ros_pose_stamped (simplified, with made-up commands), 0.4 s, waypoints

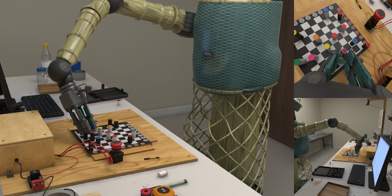R 929 -50 59, -13 48 -87, 97 26 0, 22. Camera 1755 967 562, -72 -63 -29, -66 75 1
pose: {position: {x: 0.9287, y: -0.0495, z: 0.0591}, orientation: {x: -0.589, y: -0.766, z: -0.157, w: 0.202}}
gripper: {position: 0.0220}

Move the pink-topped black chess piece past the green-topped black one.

pose: {position: {x: 0.9276, y: -0.0421, z: 0.0810}, orientation: {x: -0.603, y: -0.756, z: -0.160, w: 0.200}}
gripper: {position: 0.0250}
